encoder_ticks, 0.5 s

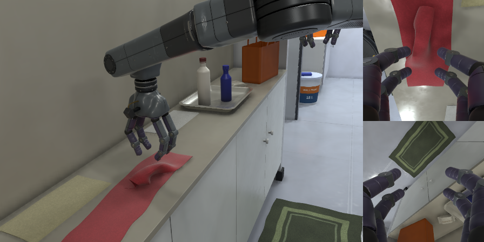R joints 96 30 -83 97 96 -99 -23, 644 -39 1124, 0 0 -100, 0 100 0, 79, tips 22 -49 176, 22 49 176, -22 49 176, -22 -49 176. L joints 73 108 -91 82 -81 72 13, 376 737 925, 2 0 -100, 76 65 2, 47, tips 22 34 176, 22 -33 176, -22 -33 176, -22 33 176. Torso joints 675. Camera -434 884 1320, 89 -26 -36, -31 -95 -7
3135,2394,1101,3146,3140,922,1785,79,22,-49,176,22,49,176,-22,49,176,-22,-49,176,2874,3280,1008,2978,1123,2867,2195,47,22,34,176,22,-33,176,-22,-33,176,-22,33,176,675

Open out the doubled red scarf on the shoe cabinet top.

3135,2394,1101,3146,3139,922,1785,80,22,-50,176,22,50,176,-22,50,176,-22,-50,176,2928,3347,942,2979,1189,2802,1904,55,22,37,176,22,-38,176,-22,-38,176,-22,38,176,676
